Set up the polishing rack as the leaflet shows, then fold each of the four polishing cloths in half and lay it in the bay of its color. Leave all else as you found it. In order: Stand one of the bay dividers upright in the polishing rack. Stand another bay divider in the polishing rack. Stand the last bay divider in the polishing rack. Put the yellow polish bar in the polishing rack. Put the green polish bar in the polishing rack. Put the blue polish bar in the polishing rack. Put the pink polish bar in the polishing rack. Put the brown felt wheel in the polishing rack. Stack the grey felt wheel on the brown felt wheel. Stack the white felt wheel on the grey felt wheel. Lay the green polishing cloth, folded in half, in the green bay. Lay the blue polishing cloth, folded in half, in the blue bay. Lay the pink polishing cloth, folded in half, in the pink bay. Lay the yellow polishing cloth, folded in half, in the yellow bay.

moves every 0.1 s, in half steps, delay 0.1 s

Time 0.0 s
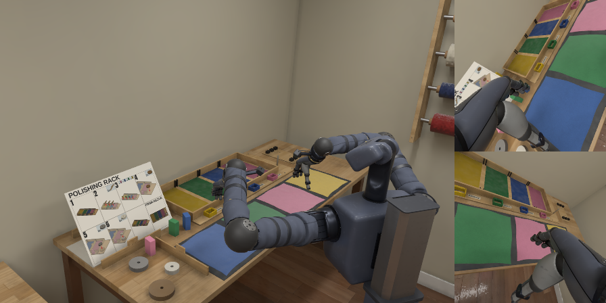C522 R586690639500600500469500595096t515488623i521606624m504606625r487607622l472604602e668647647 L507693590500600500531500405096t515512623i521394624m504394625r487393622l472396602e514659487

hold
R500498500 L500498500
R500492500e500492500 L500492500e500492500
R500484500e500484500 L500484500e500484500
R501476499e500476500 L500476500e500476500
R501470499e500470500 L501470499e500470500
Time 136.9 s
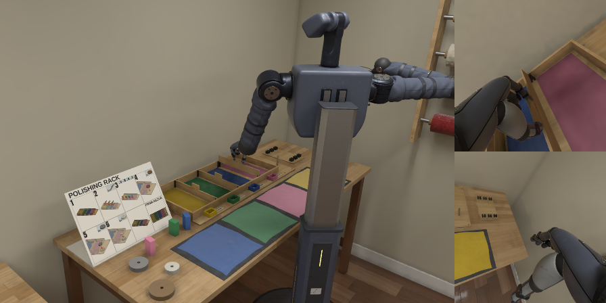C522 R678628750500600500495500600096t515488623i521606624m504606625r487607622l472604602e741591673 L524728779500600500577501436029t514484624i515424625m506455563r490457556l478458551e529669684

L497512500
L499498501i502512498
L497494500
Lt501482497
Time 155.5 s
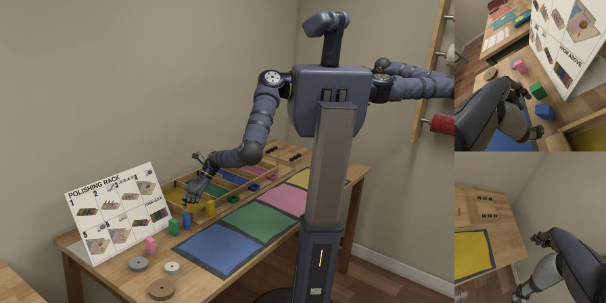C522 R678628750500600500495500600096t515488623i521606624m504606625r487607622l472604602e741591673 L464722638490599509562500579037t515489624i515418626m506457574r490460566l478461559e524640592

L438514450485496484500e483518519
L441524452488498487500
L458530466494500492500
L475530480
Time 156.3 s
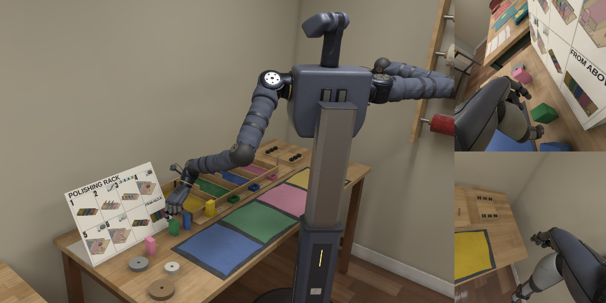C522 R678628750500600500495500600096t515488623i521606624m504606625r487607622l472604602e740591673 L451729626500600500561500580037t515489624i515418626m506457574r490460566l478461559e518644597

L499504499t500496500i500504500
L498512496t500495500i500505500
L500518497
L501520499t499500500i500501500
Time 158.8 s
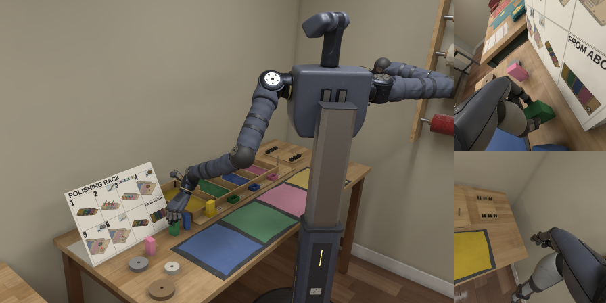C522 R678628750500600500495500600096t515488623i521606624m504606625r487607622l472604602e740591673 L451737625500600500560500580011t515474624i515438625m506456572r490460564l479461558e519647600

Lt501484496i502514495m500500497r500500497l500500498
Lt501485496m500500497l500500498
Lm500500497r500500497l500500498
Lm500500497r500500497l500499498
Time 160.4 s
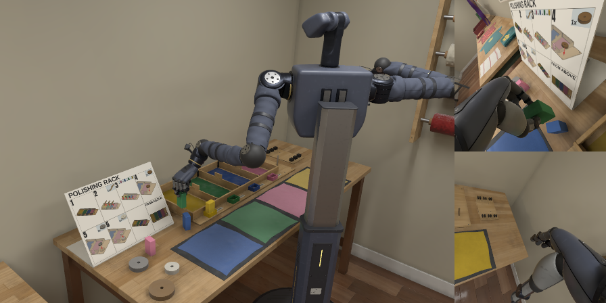C522 R678628750500600500495500600096t515488623i521606624m504606625r487607622l472604602e740591673 L458709640500600499581500559011t515473624i515438625m507455563r490457556l478458551e528643593

L538494553501532499500
L538492553501532499500
L538492553500532500500
L538494550500532500500
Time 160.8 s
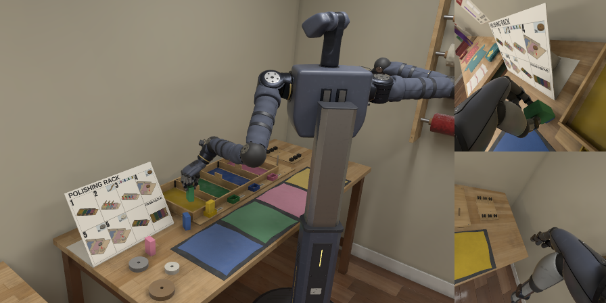C522 R678628750500600500495500600096t515488623i521606624m504606625r487607622l472604602e740591673 L467707652500600499593500537011t515473624i515438625m507455563r490457556l478458551e528642591

L540496549501532499500e514508502
L541498550501532499500e516512506
L541498553501530501500e500506506
L540500554501532501500
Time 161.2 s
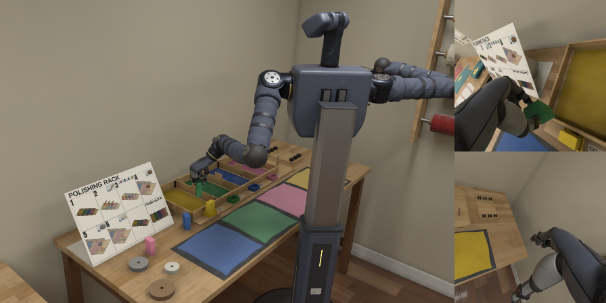C522 R678628750500600500495500600096t515488623i521606624m504606625r487607622l472604602e741591673 L477707664500600499599500511011t515473624i515438625m507455563r490457556l478458551e529643592

L543502551501532499500
L542502549501532499500
L542500546500532500500
L544498544500532500500
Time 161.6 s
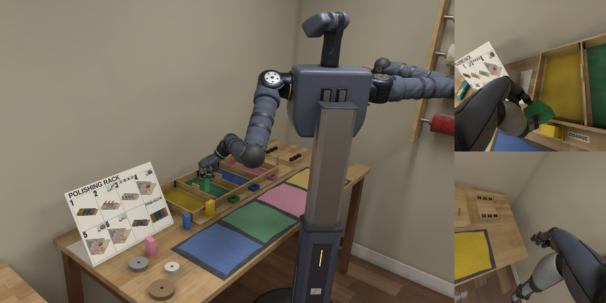C522 R678628750500600500495500600096t515488623i521606624m504606625r487607622l472604602e740591673 L486707676500600499599500486011t515473624i515438625m507455563r490457556l478458551e526644594

L545500546500532500500e475502510
L547502547501532499500e474504514
L549502547501532499500e480508514
L551500542500530500500e481508515
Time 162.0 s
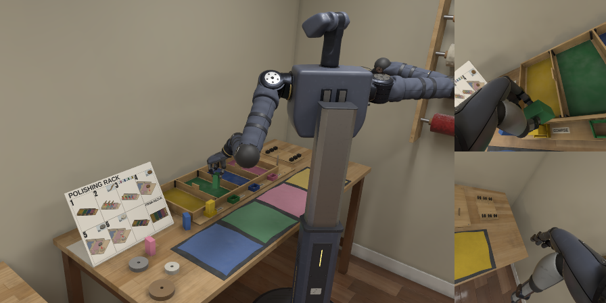C522 R678628750500600500495500600096t515488623i521606624m504606625r487607622l472604602e741591673 L495707685500600500594500465011t515473624i515438625m507455563r490457556l478458551e523645595

L552498538500530500500
L552500538501532499500
L553510540501530499500
L556522542500522500500
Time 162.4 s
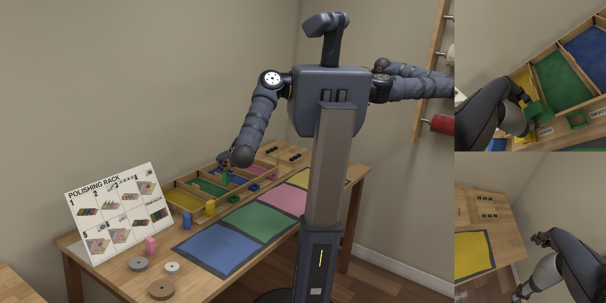C522 R678628750500600500495500600096t515488623i521606624m504606625r487607622l472604602e741591673 L507708694499600500582500443011t515473624i515438625m507455563r490457556l478458551e519647599

L549542536499514499500
L530566521e514528526
L513572509e514520518
L504560501e513514509
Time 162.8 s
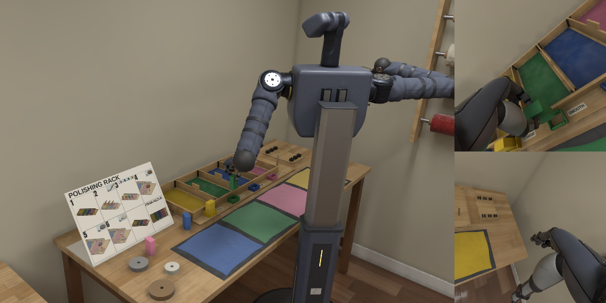C522 R678628750500600500495500600096t515488623i521606624m504606625r487607622l472604602e740591673 L515719700500600499577500436011t515473624i515438625m507455563r490457556l478458551e521654606

L501538499e509508505
L499516499
hold
L500498500
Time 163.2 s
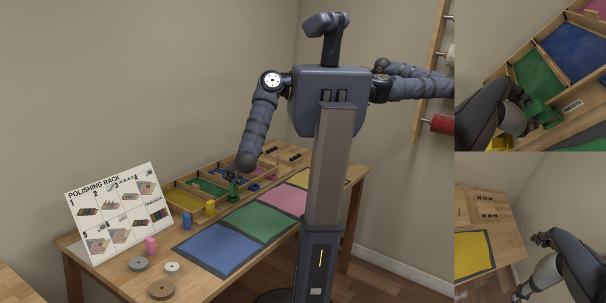C522 R678628750500600500495500600096t515488623i521606624m504606625r487607622l472604602e740591673 L515726700500600499577500436011t515473624i515438625m507455563r490457556l478458551e523656607

hold
L500502497
L500506494t502485496i502514496
L500508494
L500508497
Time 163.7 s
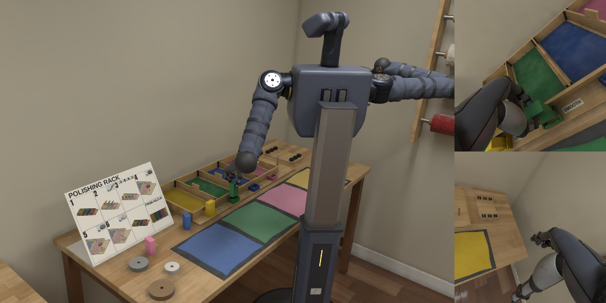C522 R678628750500600500495500600096t515488623i521606624m504606625r487607622l472604602e740591673 L515727700500600499577500436011t515473624i515438625m507455563r490457556l478458551e523656607

L500510497
L501512499
L501512499
L499510499
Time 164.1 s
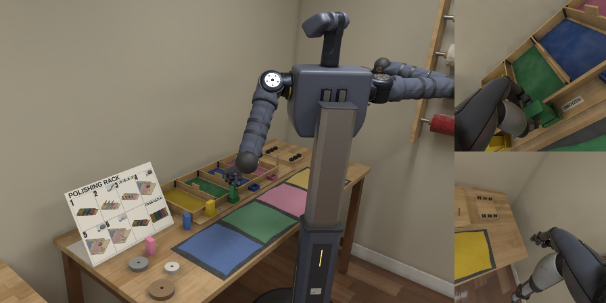C522 R678628750500600500495500600096t515488623i521606624m504606625r487607622l472604602e740591673 L516729699500600499577500436011t515473624i515438626m507455563r490457556l478458551e524656607

L499512499
L501512499
L503512497
L500510497
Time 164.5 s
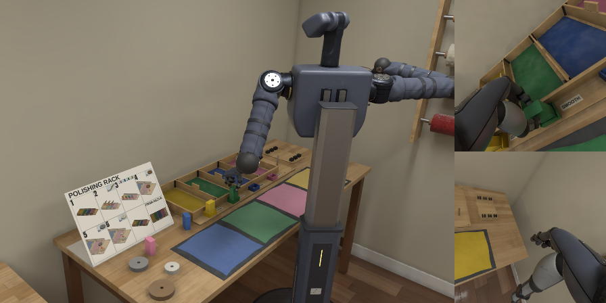C522 R678628750500600500495500600096t515488623i521606624m504606625r487607622l472604602e740591673 L516732699500600499577500436011t515473624i515438626m507455563r490457556l478458551e525657607

L499510499
L500510500
L501508499500500500500
hold
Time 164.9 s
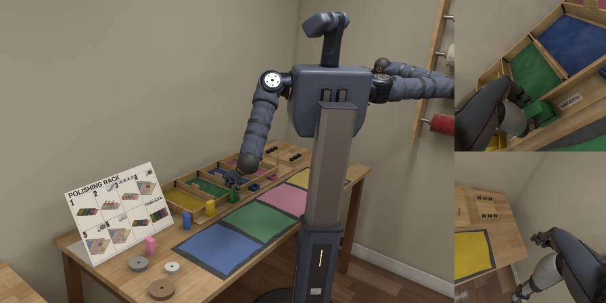C522 R678628750500600500495500600096t515488623i521606624m504606625r487607622l472604602e740591673 L515734699500600499577500436011t515473624i515438626m507455563r490457556l478458551e525657608

hold
L500502497t502487497i502512496
Lt501495499i501505499
Lt500501500i500499500
Lt500502500i500498500
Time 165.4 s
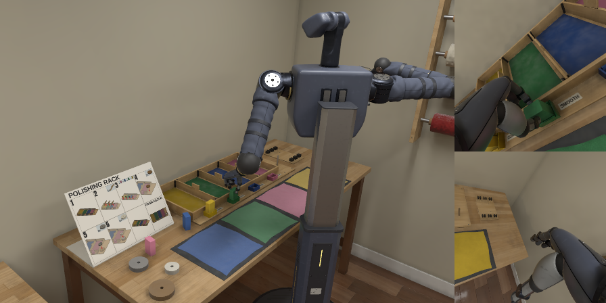C522 R678628750500600500495500600096t515488623i521606624m504606625r487607622l472604602e740591673 L515735699500600500577500436012t516473624i515437626m507455563r490457556l478458551e525657608

Lt500504500i500498500
Lt500504500i500497500
Lt500510500i500488499m500501504r500501504l501502502
Li500487499m500501506l501503503
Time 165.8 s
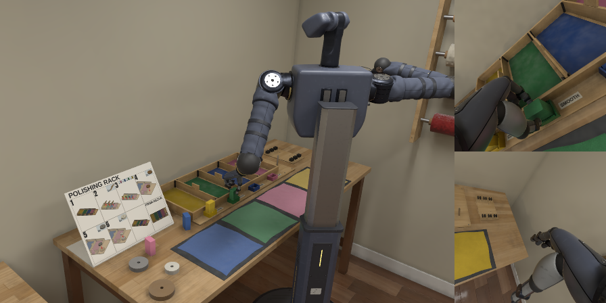C522 R678628750500600500495500600096t515488623i521606624m504606625r487607622l472604602e740591673 L515735699500600499577500436017t516477624i515434626m507455563r490457556l478458551e525657608

Lt500506500i500490499r500502507l500502505
Li500497500m499500506
Lm499500506r500500504l500500502
Lr500500502l501500502
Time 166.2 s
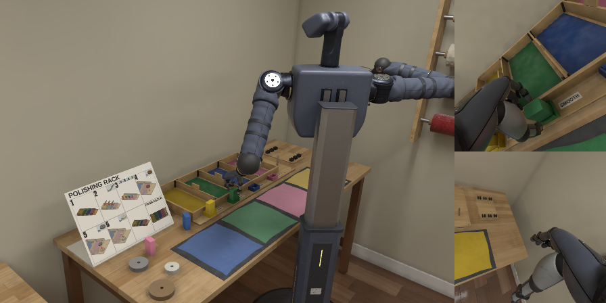C522 R678628750500600500495500600096t515488623i521606624m504606625r487607622l472604602e740591673 L515735699500600499577500436030t515484624i515423625m506456571r490459563l478461556e525657608

Lm500500503r500500502
hold
Lr500500502l500500502
L500498500
L499482501
L496460502e483488492
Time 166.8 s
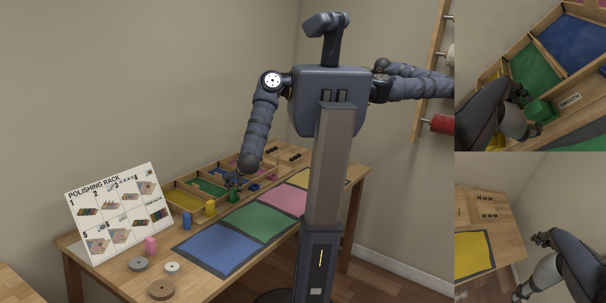C522 R678628750500600500495500600096t515488623i521606624m504606625r487607622l472604602e740591673 L515734699500600499577500436030t515484624i515423625m506456574r490459566l479461559e525657608

L481444494500498500500e472478483
L465438482500494500500e472468475
L452450470500486500500e483468471
L444468461500474500500e500476473
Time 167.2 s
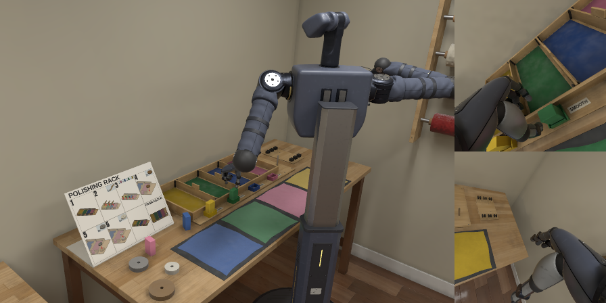C522 R678628750500600500495500600096t515488623i521606624m504606625r487607622l472604602e740591673 L510722696500600500579500439030t515484624i515423625m506456574r490459566l479461559e520651603

L444482455500468500500e511482475
L448486453500468500500e516484476
L451490453501466501500e519488479
L451496453500466503500
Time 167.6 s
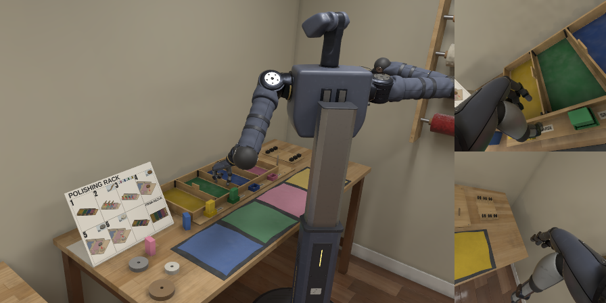C522 R678628750500600500495500600096t515488623i521606624m504606625r487607622l472604602e740591673 L499718688500600500590500456030t515484624i515423625m506456574r490459566l479461559e522647598

L450500450499468501500
L452500446500468500500
L453498445500466500500
L456496444500466500500
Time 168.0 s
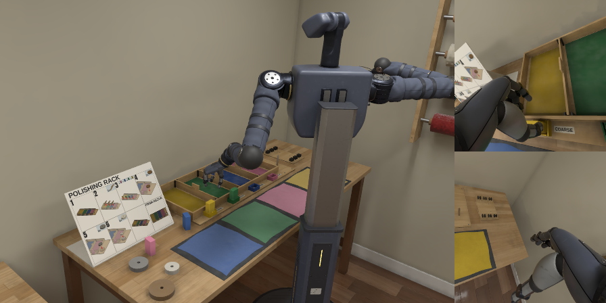C522 R678628750500600500495500600096t515488623i521606624m504606625r487607622l472604602e741591673 L487718675500600500599500484030t515484624i515423625m506456574r490459566l479461559e528645594

L457500443500468500500e512490489
L455504439499468501500e508490491
L456508442499468501500
L459510444500468500500
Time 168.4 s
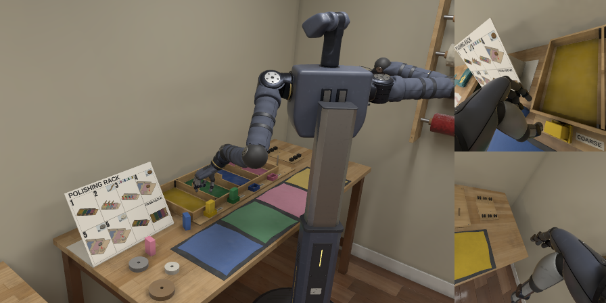C522 R678628750500600500495500600096t515488623i521606624m504606625r487607622l472604602e740591673 L477718661500600500600500509030t515484624i515423625m506456574r490459566l479461559e531643592

L460510446500466500500
L463512443500466500500
L464518438500472500500e504500498
L467524435499478501500e500496497
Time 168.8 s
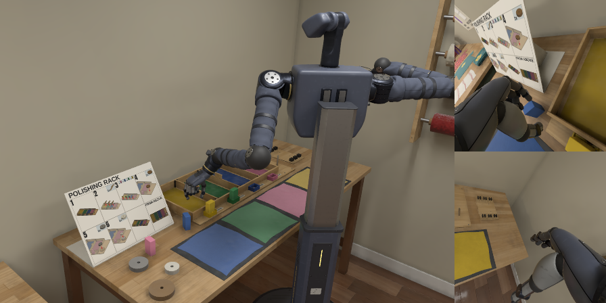C522 R678628750500600500495500600096t515488623i521606624m504606625r487607622l472604602e741591673 L470720651500600501595500532030t515484624i515423625m506456574r490459566l479461559e533645592

L473532449499486501500
L480540471
L491530489
L499510499
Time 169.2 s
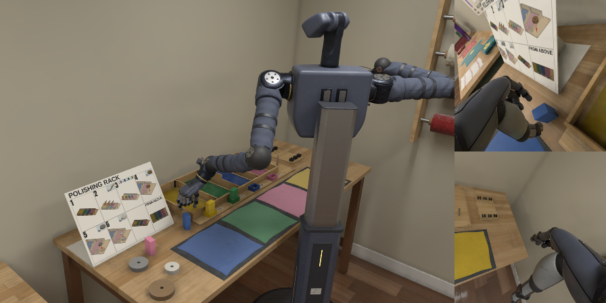C522 R678628750500600500495500600096t515488623i521606624m504606625r487607622l472604602e741591673 L464727640500600500591500542030t515484624i515423625m506456574r490459566l479461559e533645593

hold
hold
L499506499t500498500i500501500
L499514499t500496500i500504500
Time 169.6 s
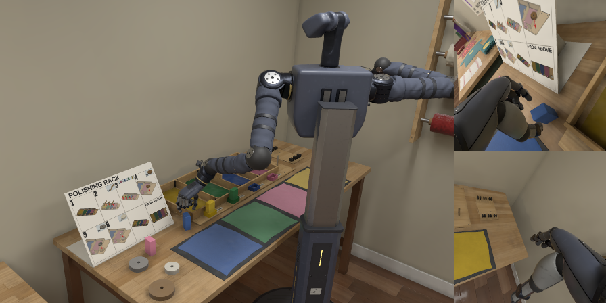C522 R678628750500600500495500600096t515488623i521606624m504606625r487607622l472604602e741591673 L463729640499600500591500542030t515484624i515423625m506456574r490459566l479461559e533645593

L497520497t500498500i500501500
L498524496499500499500t500495500i500505500m500500499r500500499
L497526497t500501500i500499500m501500500r500501500
L497526500t499501500m500500501
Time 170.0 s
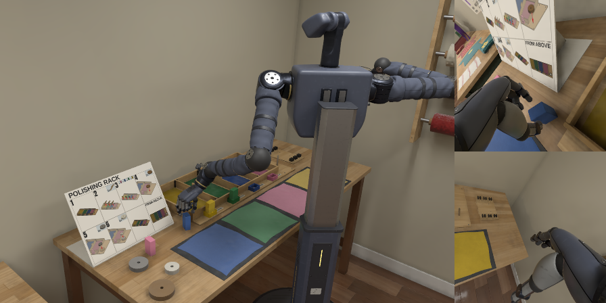C522 R678628750500600500495500600096t515488623i521606624m504606625r487607622l472604602e741591673 L463734639500600500591500542024t516480624i515426625m506456574r490459566l479461559e533648595

L497522500m500500501
L499516499
L500508500
hold
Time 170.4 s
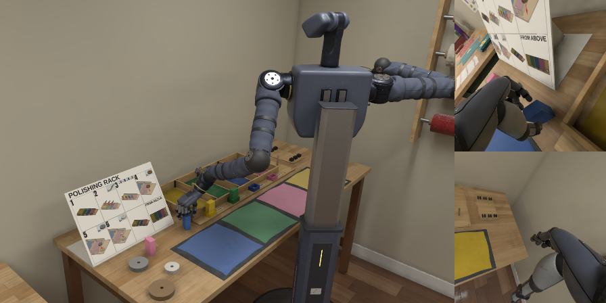C522 R678628750500600500495500600096t515488623i521606624m504606625r487607622l472604602e741591673 L462738639500600500591500542027t515482624i515424625m506456575r490460566l479461559e533650597

hold
L500500500
Lt500496500i499504500
Lt500495500
Lt500495500i500505500
Lt500496500i500505500
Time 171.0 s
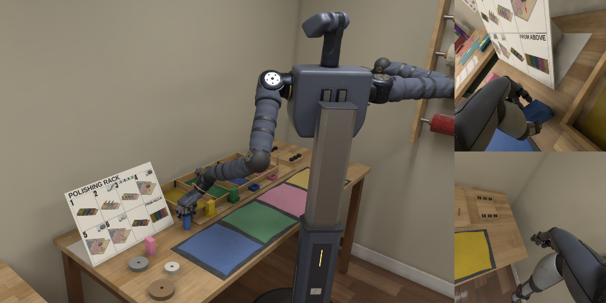C522 R678628750500600500495500600096t515488623i521606624m504606625r487607622l472604602e741591673 L463738639500600500591500542022t515479624i515427625m506457575r490460566l479461559e533650597

Lt500496500i500505500
Li500505500
Lt500496500i500505500
Lt500496500i500505500
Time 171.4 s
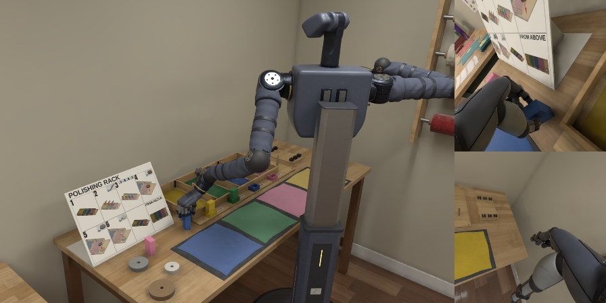C522 R678628750500600500495500600096t515488623i521606624m504606625r487607622l472604602e740591673 L463738639500600500591500542015t515475624i515433625m506457575r490460566l479461559e533650597

Lt500496500i500505500
Lt500501500i500506500
Lt501496499i501505499m500500499r500500499
Lt501489497i502509497m500500497r500500497l500499498
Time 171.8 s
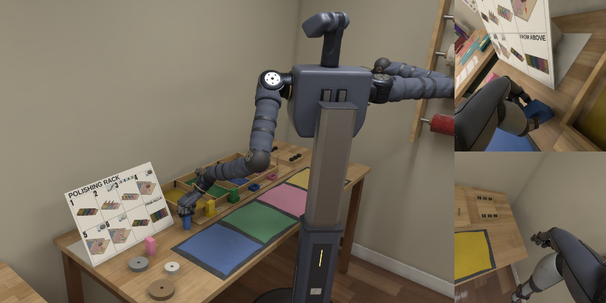C522 R678628750500600500495500600096t515488623i521606624m504606625r487607622l472604602e740591673 L463738639500600500591500542013t515474625i515437626m506457575r490460566l479461559e533650597

Lt501483495i502512495l501500497
Lt501484496m500500497r500500497l501499497
Li502514496m500500497r500500497l501499498
Lm500500497r500500497l500500498
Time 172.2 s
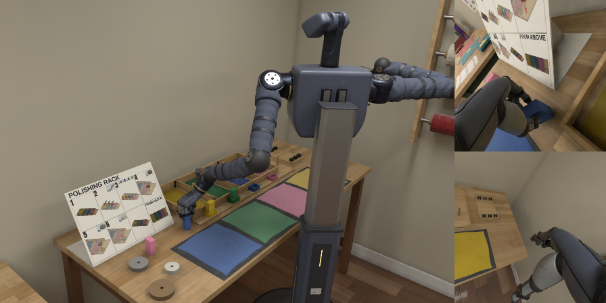C522 R678628750500600500495500600096t515488623i521606624m504606625r487607622l472604602e740591673 L463738639500600500591500542010t515472624i515437625m506456571r490460563l479460556e533650597

Lm500500497r500500497l500500498
L500496500
L497478500m500500497r500499497l500499498e494486489
L497456500e490476481
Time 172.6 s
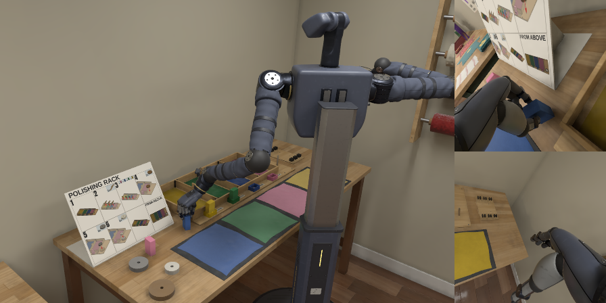C522 R678628750500600500495500600096t515488623i521606624m504606625r487607622l472604602e740591673 L463737639500600500591500542010t515472624i516437626m506456568r490460560l479460554e532649596

L499432501
L500412506m500500497r500499498l500499498
L505410515
L512420529500504500500e489474482
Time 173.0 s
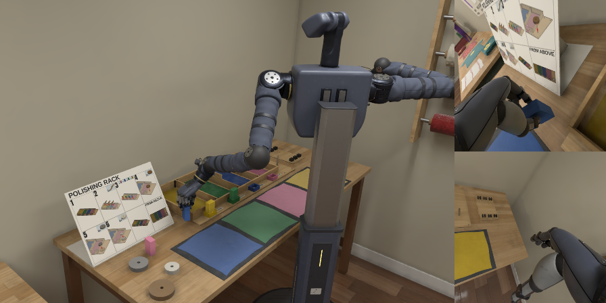C522 R678628750500600500495500600096t515488623i521606624m504606625r487607622l472604602e740591673 L462721640500600500591500542010t515472624i516437626m507456565r490459557l478459552e532642591

L524440548500512500500m500499498r500499499e487484491
L536460565500520500500e489496501
L544476574499526501500e491508508
L547486577499526501500e488516513
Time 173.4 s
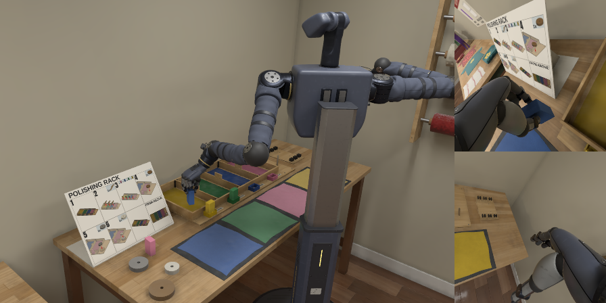C522 R678628750500600500495500600096t515488623i521606624m504606625r487607622l472604602e741591673 L467710649500600500594501534010t515472624i516437626m507455563r490458556l478458551e530640590

L551492575500526503500e488520519
L554494575500526503500e491522522
L557494575499526501500e491526525
L561494573500526500500e490528529
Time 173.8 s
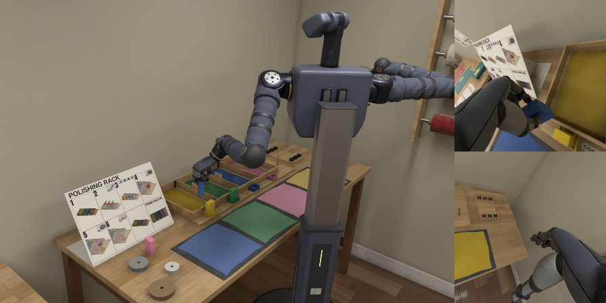C522 R678628750500600500495500600096t515488623i521606624m504606625r487607622l472604602e740591673 L478707666497600499599503514011t515472624i516437626m507455562r490458556l478458551e528644594

L562496572501526501500e492530530
L562498572500524503500e492532536
L562498572499524501500e492534542
L562498572500526500500e494534543
